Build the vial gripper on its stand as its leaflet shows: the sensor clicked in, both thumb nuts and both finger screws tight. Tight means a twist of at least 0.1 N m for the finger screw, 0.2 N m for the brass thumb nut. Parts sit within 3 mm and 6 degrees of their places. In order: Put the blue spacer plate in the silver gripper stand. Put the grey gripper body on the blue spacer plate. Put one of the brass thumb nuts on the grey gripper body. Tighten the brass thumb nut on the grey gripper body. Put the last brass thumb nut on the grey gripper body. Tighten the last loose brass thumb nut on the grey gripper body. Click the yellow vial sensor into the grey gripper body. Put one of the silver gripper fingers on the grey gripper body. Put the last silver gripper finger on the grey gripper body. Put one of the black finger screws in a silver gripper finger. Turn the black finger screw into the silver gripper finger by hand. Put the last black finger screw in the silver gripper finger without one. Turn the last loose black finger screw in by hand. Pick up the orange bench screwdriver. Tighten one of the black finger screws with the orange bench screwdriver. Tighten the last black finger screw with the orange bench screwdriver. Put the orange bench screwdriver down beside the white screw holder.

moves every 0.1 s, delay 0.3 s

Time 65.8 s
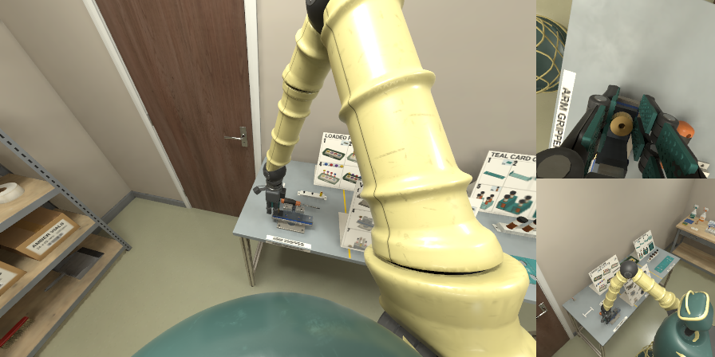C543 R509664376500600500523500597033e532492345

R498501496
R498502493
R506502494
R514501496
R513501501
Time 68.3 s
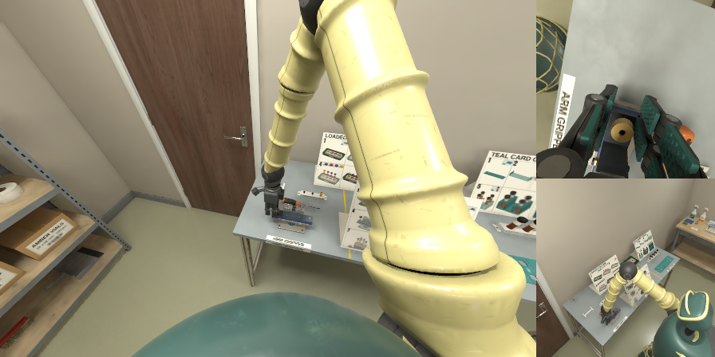C543 R509664375500600501523499597032e529492344

R490500510
R482500508
R481500505
R489500498
R500499492
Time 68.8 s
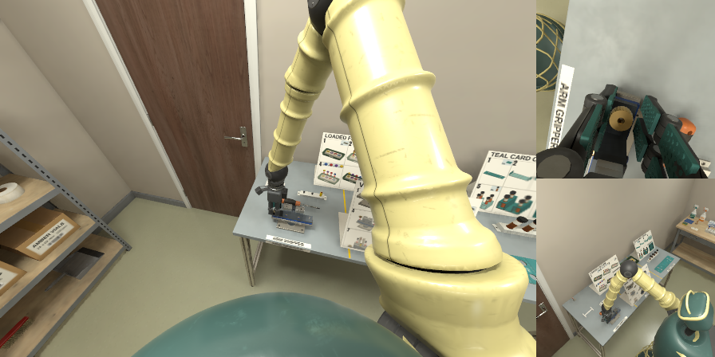C543 R510664377500600500523500597032e533493346

R512499490
R519499493
R517500498
R509500504
R495499509
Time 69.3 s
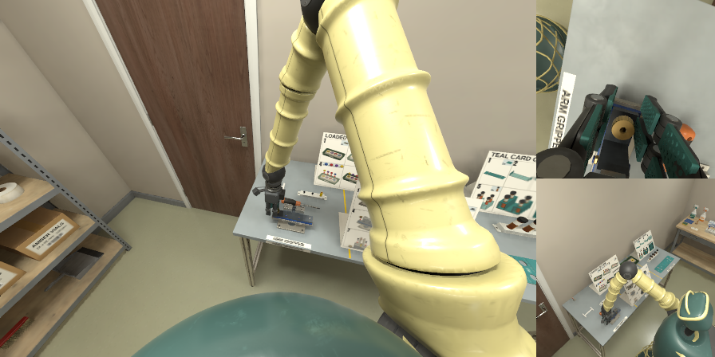C543 R510664375500600501522499597032e530492344

R486500510
R485500506
R489499501
R495499499
hold
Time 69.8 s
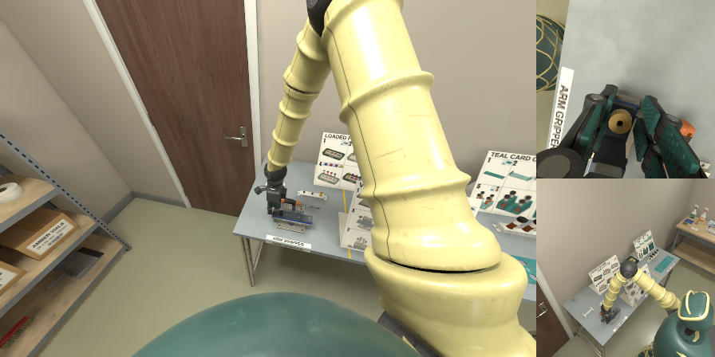C543 R509664377500600500523500597032e532493346

R500500499
hold
hold
R501500496
R503500492
R510500493
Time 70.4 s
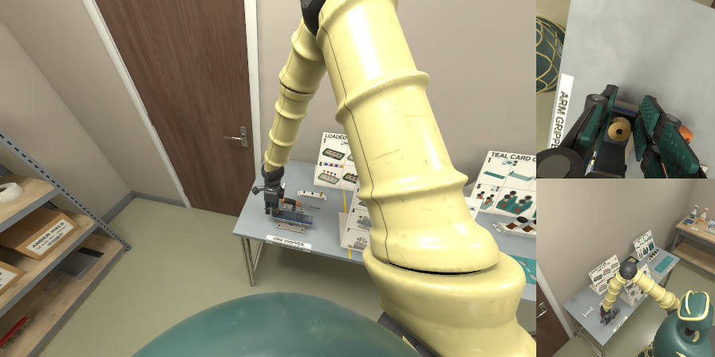C543 R508664376500600500523499597031e530493345

R517499496
R513499501
R504499507
R491500510
R482500508
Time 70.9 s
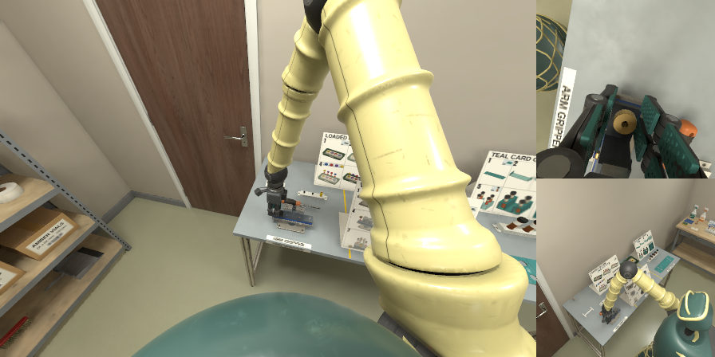C543 R512664375500600501523499597031e532492344

R481500505
R487500499
R499500493
R511500490
R517499494
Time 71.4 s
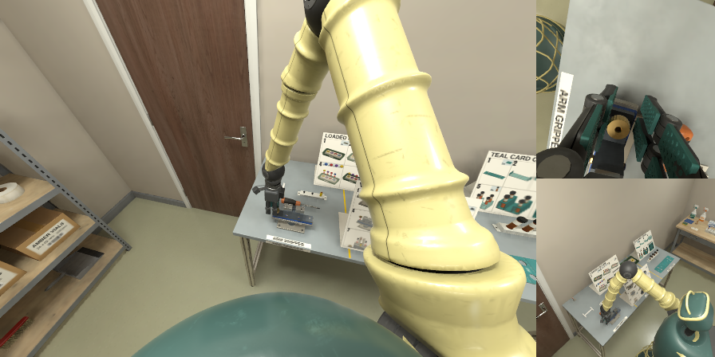C543 R508664377501600500523500597032e531493345

R518499497
R510499503
R498499509
R487500510
R480500508
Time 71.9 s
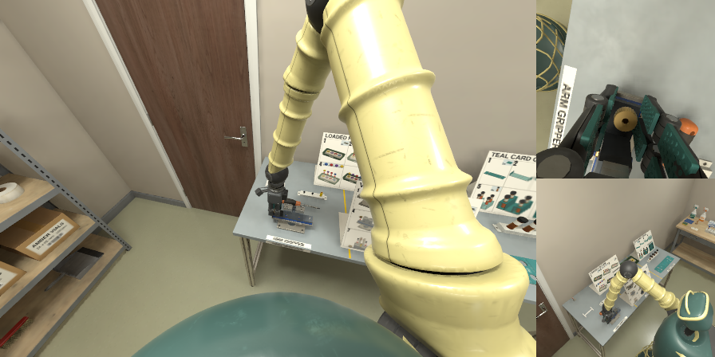C543 R512664375500600501523499597031e532492345

R483500503
R492500496
R504500491
R514500490
R518500495
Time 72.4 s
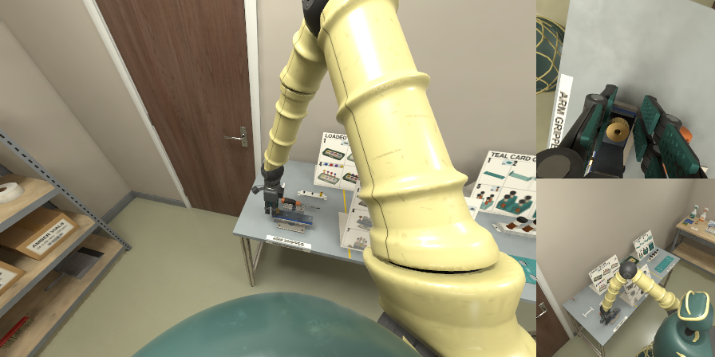C543 R507664377500600500523500597031e530493345

R517500499
R506499506
R493499510
R483500508
R479500506
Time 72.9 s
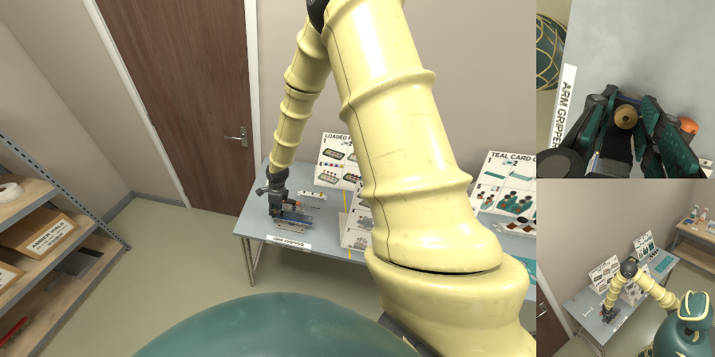C543 R513664375500600501523499597031e533492345

R486500500
R497500494
R509500490
R517499492
R518500496
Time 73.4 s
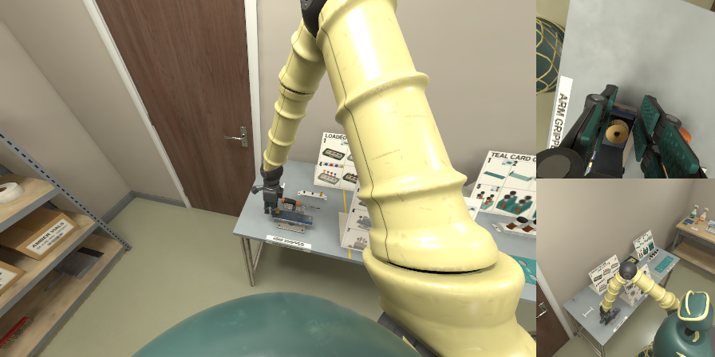C543 R507664377501600500523500597031e530493345

R513500502
R500499508
R489499510
R482500507
R481500504
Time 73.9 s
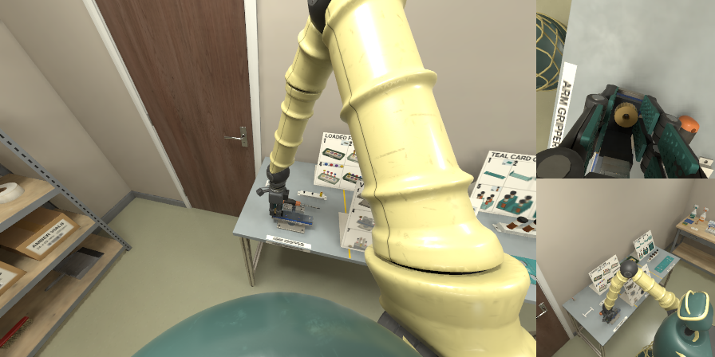C543 R513664375500600501523499597031e533492345

R490500498
R501500492
R513499490
R519499493
R516500499
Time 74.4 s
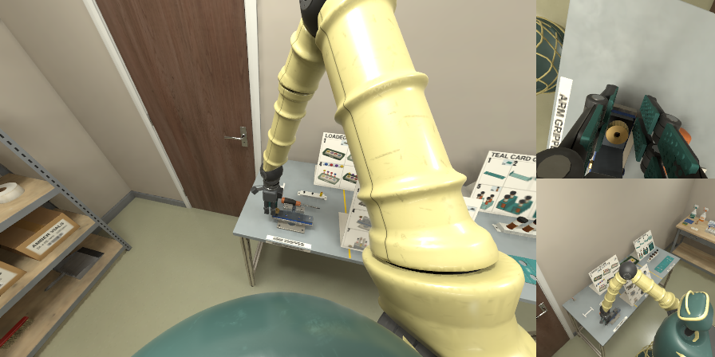C543 R507664377500600500523500597031e530493345

R508500505
R495500509
R486500509
R485500505
R490500501
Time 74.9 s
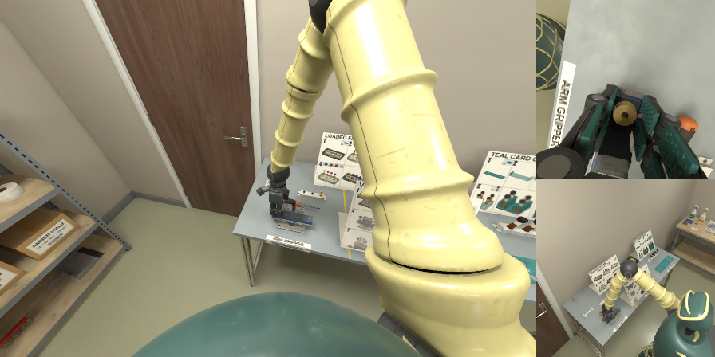C543 R513664376500600501523499597031e533492345

R495499499
hold
hold
hold
R500501496
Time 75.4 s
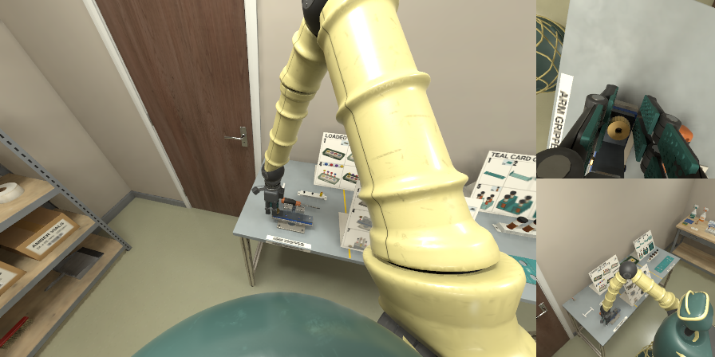C543 R508664376500600500523500597031e530493345

R502500492
R510500493
R517500495
R515500500
R506499506
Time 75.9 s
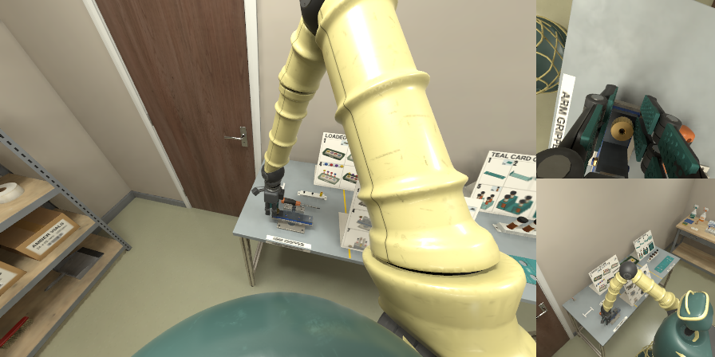C543 R508664375500600501523499597032e529492344

R493499510
R484500508
R484500505
R491500500501499500500
R500500497501490500500
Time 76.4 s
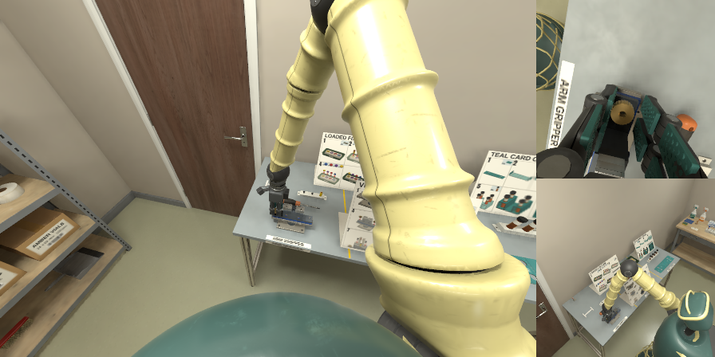C543 R513664376500600500523500597032e533492346

R505501495501481500500
R504500494500474500500
R501500495500471500500
R500500497500475500500
R500500497500483500500
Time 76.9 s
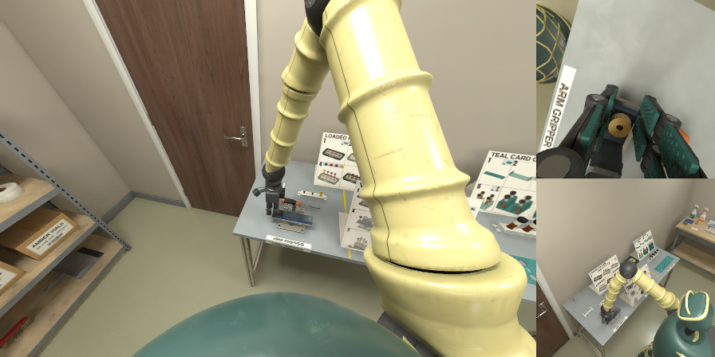C543 R509665376500600501509499600031e532493345

R500500498500492500500
R500500499500498500469
hold
hold
R500500500500500500500
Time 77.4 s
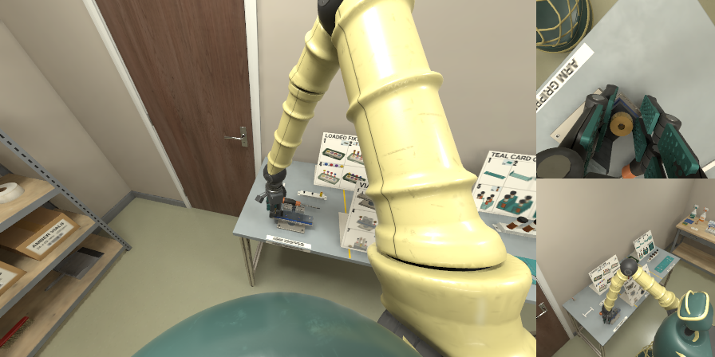C543 R509665374500600501471500596031e537493347

R500500501500503500500
R500500503500517500500
R499500505500532500500
R500500506500539500500
R501500506500540500500
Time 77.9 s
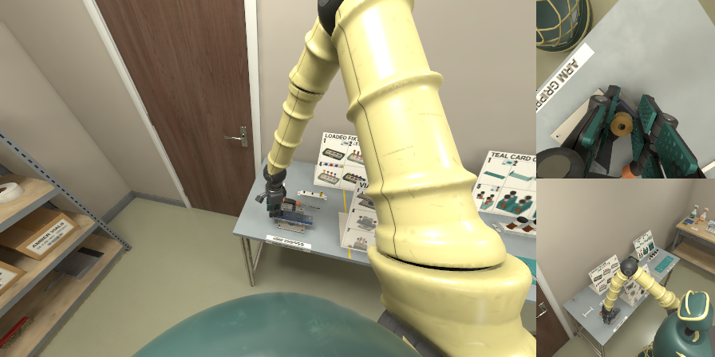C543 R509665374500600500473500596026e537493347

R502499506501540500500
R502499505501538500500
R502499504501524500500
hold
hold
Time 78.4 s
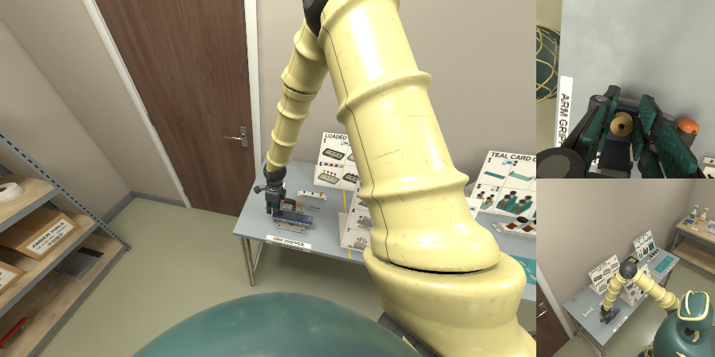C543 R510665376500600500539500592026e530493345

R500499501500500499514
R500499501500500499506
hold
R500500499501500500500
hold
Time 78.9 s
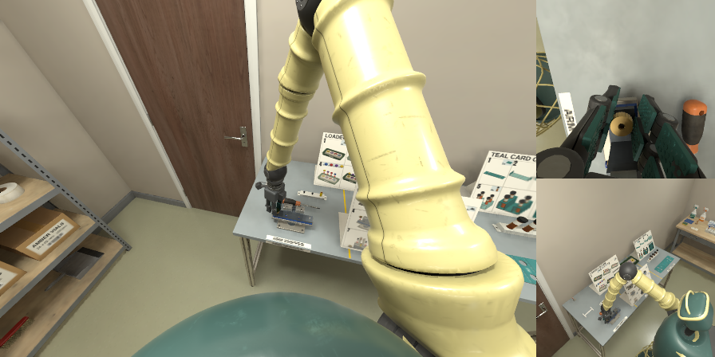C543 R510665377500600500558500582031e528493344

hold
R500500500500497500500
R499500498500483500500
R498500495500466500500
R498500494500456499500
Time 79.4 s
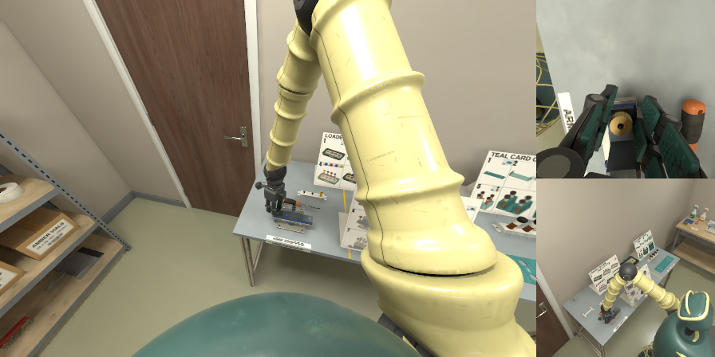C543 R510665377500600501558499582032e527492344

R499500493500451499500
R500500493499449499500
R501500493499451500500
R502500495500461500500
R501500496500473500500
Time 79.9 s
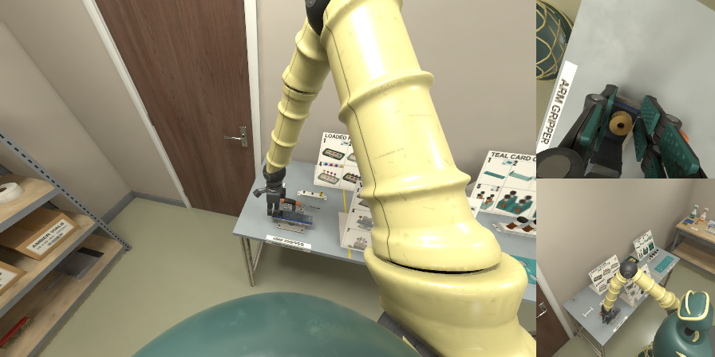C543 R509665375501600501499499600032e533493346

R500499498500486500500
R500499499500496500468
R500500500
hold
hold
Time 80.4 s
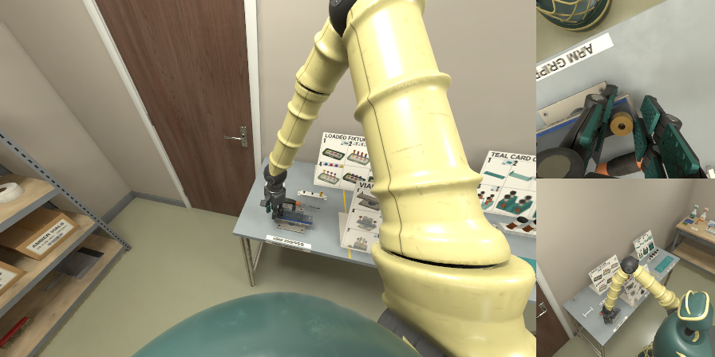C543 R510665373500600500440500580032e542494348

R500500500500503500500
R499500502500519500500
R498500505500537500500
R498500506500546500500
R499500507501547500500
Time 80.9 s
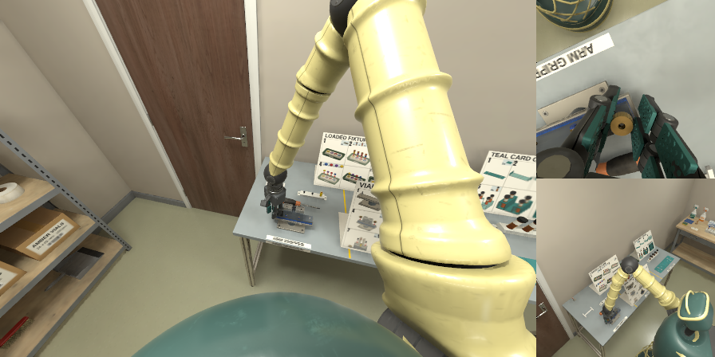C543 R510665373500600500441500581026e542493348

R500500507501547500500
R501500507501547500500
R503500507501547500500
R504500506501546500500
R505500505501546500500
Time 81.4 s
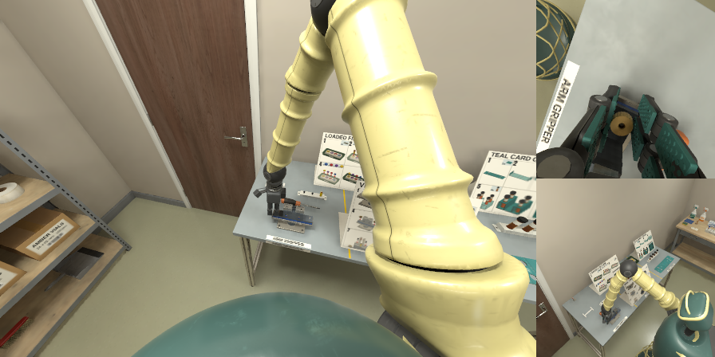C543 R509665376500600500516500599026e533493346

R505500505501543500500
R503500503500527499500
hold
hold
R501500501501500500515
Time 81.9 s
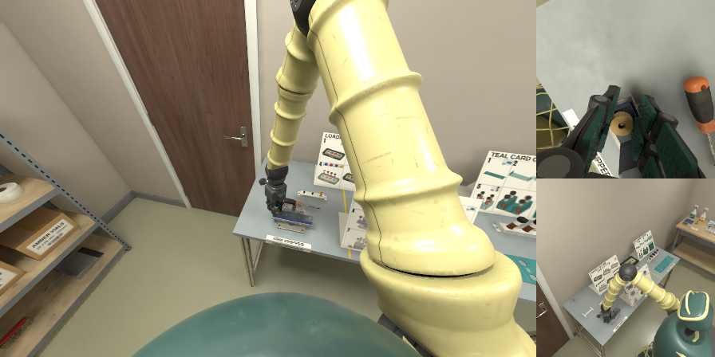C543 R511665378499600500585500552026e525492343

R501500501501500500506
hold
hold
hold
hold
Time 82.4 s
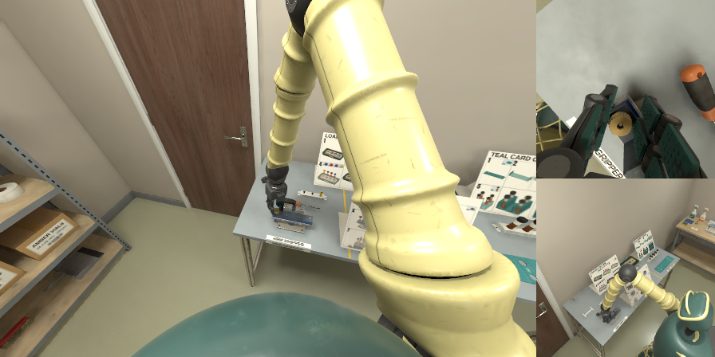C543 R512665379500600500590500544032e524493343

R499499500500497500500
R497500498500482500500
R496500497500466499500
R496500495500456499500
R496500494500451500500
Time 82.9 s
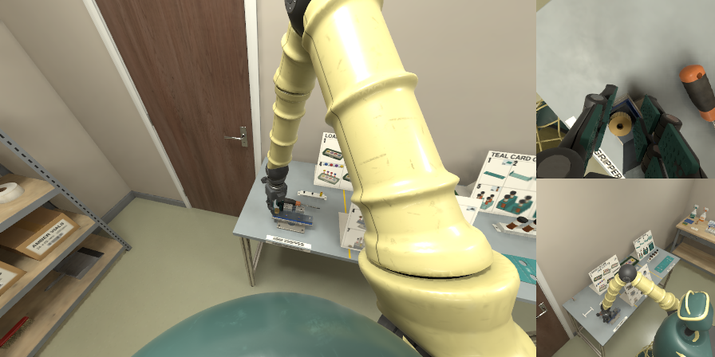C543 R512665379500600500589500546032e524492343

R497500493500449500500
R498500494500450499500
R499500493500449499500
R500500493500450500500
R501500494500455500500
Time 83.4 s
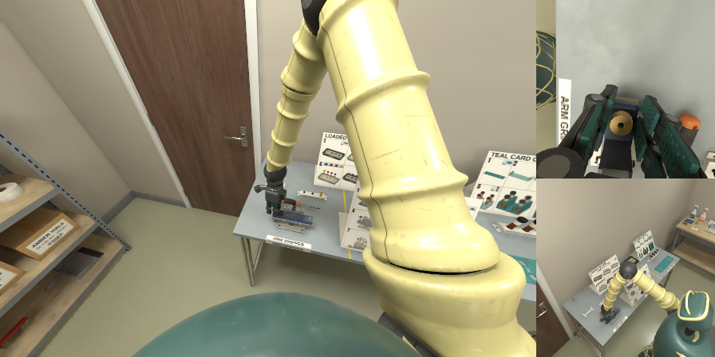C543 R510665376500600501528499596032e531493345

R503500495500463500500
R501499497500478500500
R500499499500493500468
hold
hold
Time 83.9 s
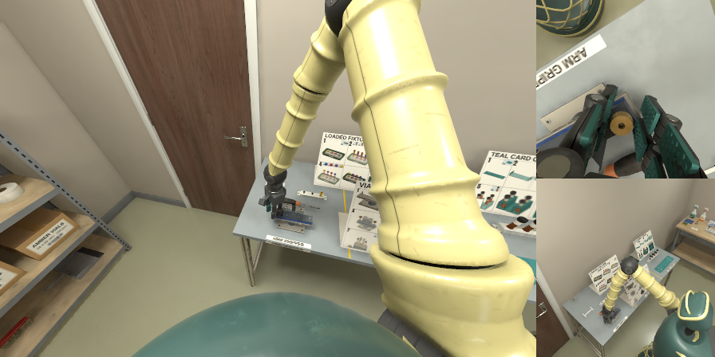C543 R510665373500600501445499584032e541493348

hold
R499500500500503500500
R499500502500519500500
R498500505500537500500
R498500506500546500500
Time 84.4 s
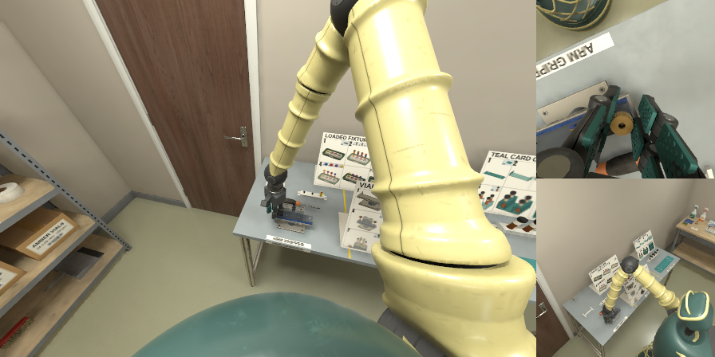C543 R510665373500600501440499580026e542493348

R499500507500547500500
R500500507500547500500
R501500507501547500500
R502500507501547500500
R503500507501547500500
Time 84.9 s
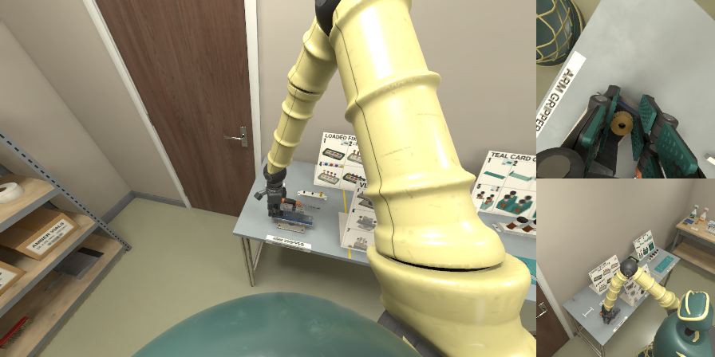C543 R509665375500600500498500600026e535493346

R505500506501547500500
R505500505501544500500
R504500503501528499500
hold
hold
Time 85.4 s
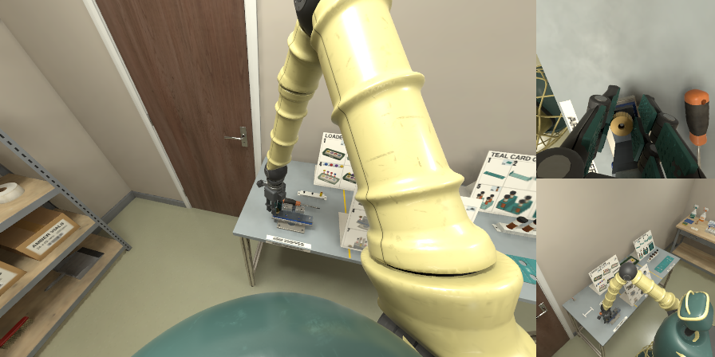C543 R511665378500600500575500566026e527493344

R501500501500501500514
R501500501500501500506
R501500500
hold
R499499499500496500500
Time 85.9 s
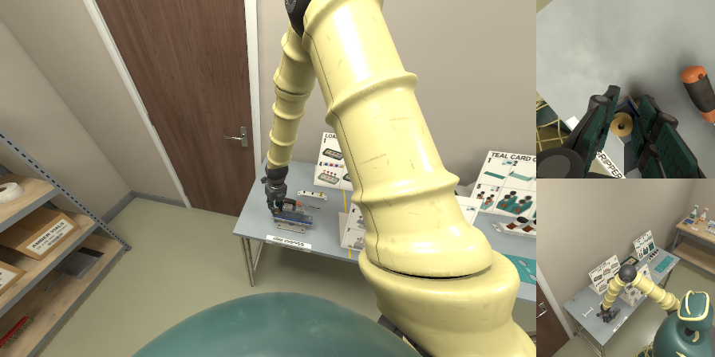C543 R511665379500600500589500545028e524493343

R498499497500479500500
R497500496500461499500
R498500494500456499500
R500500493500460500500
R504500494500464500500
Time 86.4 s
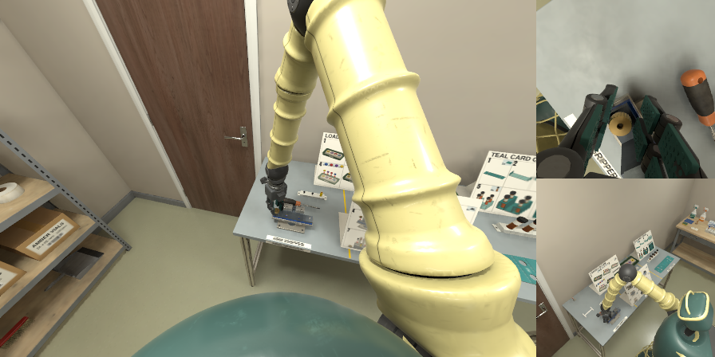C543 R511664378500600500583500556032e526492343

R507500495500466500500
R505500497500470500500
R503500499500476500500
R501500499500486499500
R501500499500496500468
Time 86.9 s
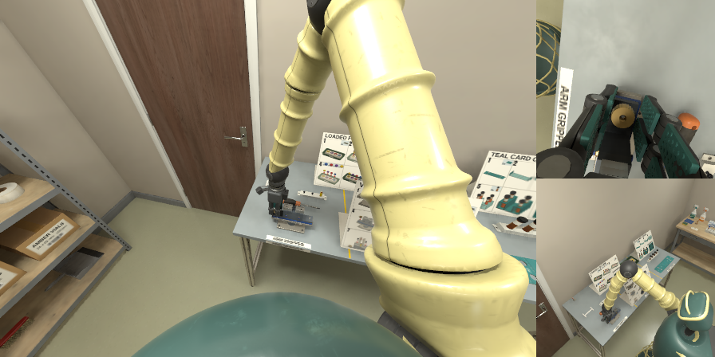C543 R512665376500600500523500597032e533492345

R500499500500500500500
hold
hold
R500500501500502500500
R500500501500511500500
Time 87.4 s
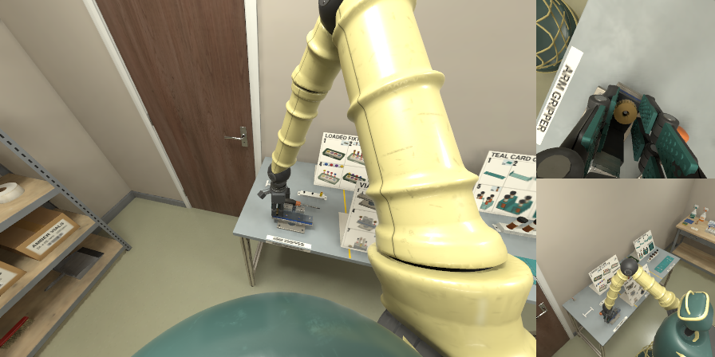C543 R513665375500600500500500600024e537492346

R500500501500521500500
R500500501501526500500
R500500501501527500500
R500500501500521500500
R501500501500514500500
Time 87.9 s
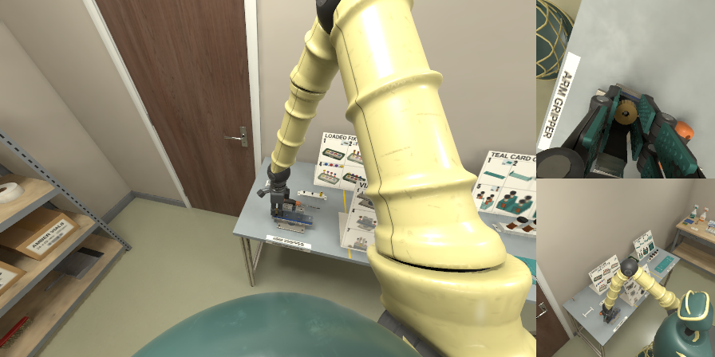C543 R513665375500600500514500599024e536492346

R501500501501509500500
hold
hold
R500500500500500500500
hold
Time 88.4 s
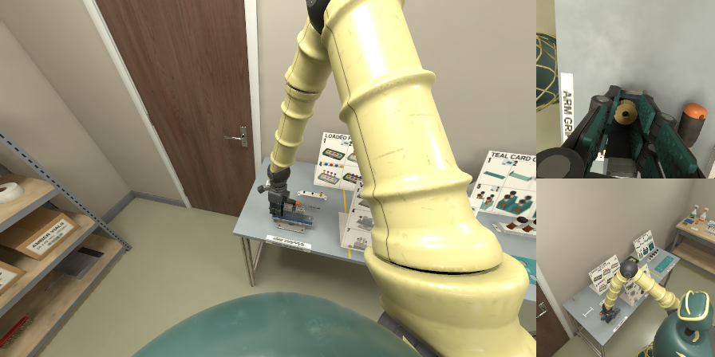C543 R513665375500600500541500591024e532492345

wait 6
R500500500500500500515
R500500500500500500510
hold
hold
hold
R496495501501502500500
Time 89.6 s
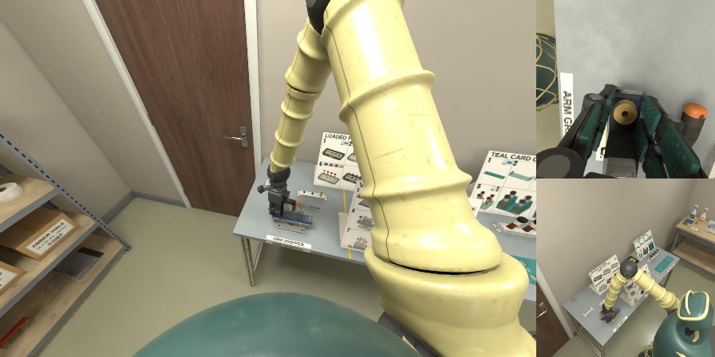C543 R513665375500600500542500591034e532492345

R492487504501503500500
R491479505
R495475502
R500468500
R504458499500499500521
R509451498
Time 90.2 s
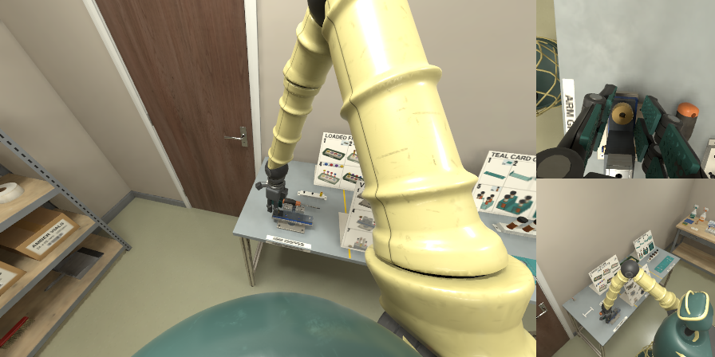C543 R511660376500600501544499590034e532489342

R516449496500499500500
R522451495499499500500
R524452496499499500500
R524452496499499500500
R524451495
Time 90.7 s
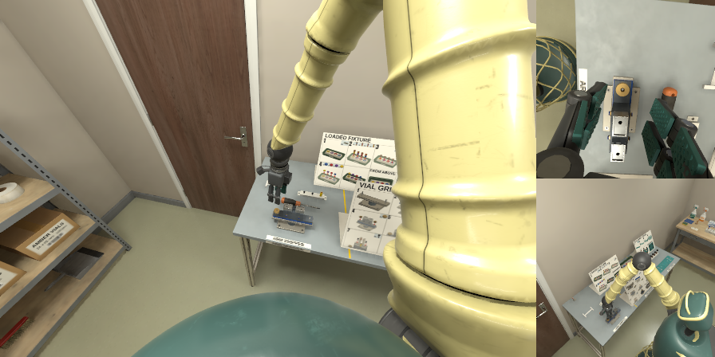C543 R514637376500600501543499590055e544473327

R527453494500498499500
R533457493
R540466493
R547477492499499500500
R552488491499498500500
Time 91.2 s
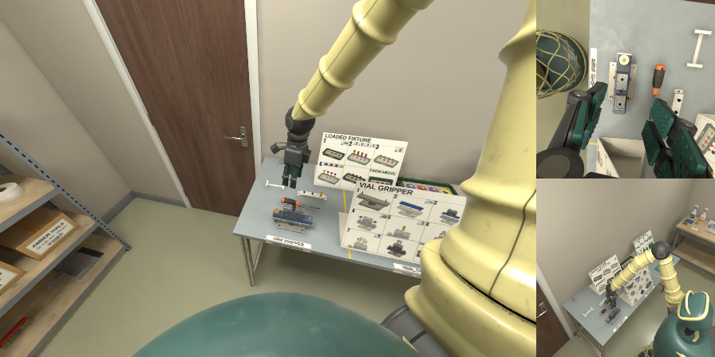C543 R528611373500600501541499591055e565459307

R554496490
R553500490499499499500e523499482
R550501491e487491484
R548500491500499498500e459486487
R549499491500498498500e459488491
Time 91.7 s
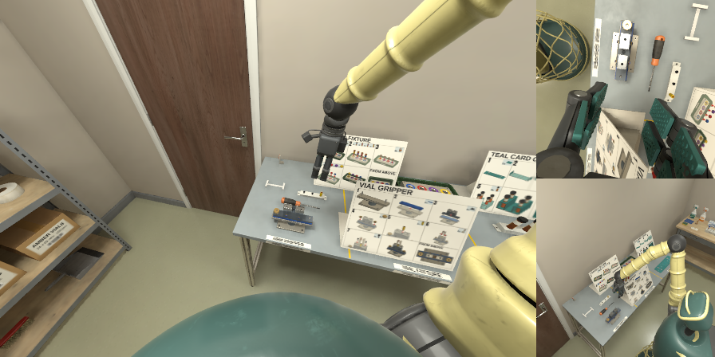C543 R553600369499600501539500592055e587456291

R553499490e473494495
R557500490500499499500e486497498
R558501490500499499500e495499500
R556500491e501501501
R554500490500499498500e505502502
